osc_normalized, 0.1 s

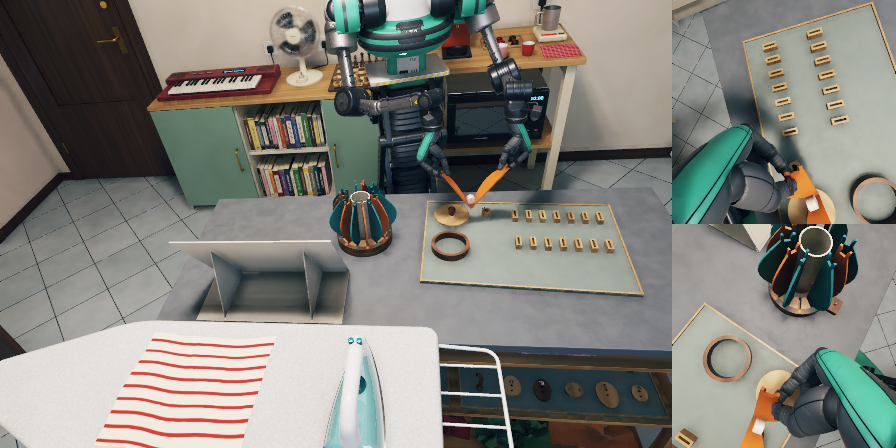R 502 9 971, 36 55 -75, -11 -77 -62, 0, tips 16 40 124, 16 55 125, 7 45 63, -10 43 56, -22 41 51. L 522 177 975, 19 -62 -76, -1 -78 63, 0, tips 16 -40 124, 17 -54 125, 6 -45 62, -10 -43 56, -22 -42 51. Base. Camera 1625 -304 1764, -77 -2 -63, 8 99 -13

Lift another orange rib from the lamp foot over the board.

[0.056, 0.036, -0.029, 0.002, 0.000, -0.018, 1.00, 0.000, 0.000, 0.000, 0.000, 0.000, 0.000, 0.000, 0.000, 0.000, 0.000, 0.000, 0.000, 0.000, 0.000, 0.000, 0.061, 0.039, -0.031, -0.001, 0.003, -0.017, 1.00, 0.000, 0.000, 0.000, 0.000, 0.000, 0.000, 0.000, 0.000, 0.000, 0.000, 0.000, 0.000, 0.000, 0.000, 0.000, 0.000, 0.000, 0.000]
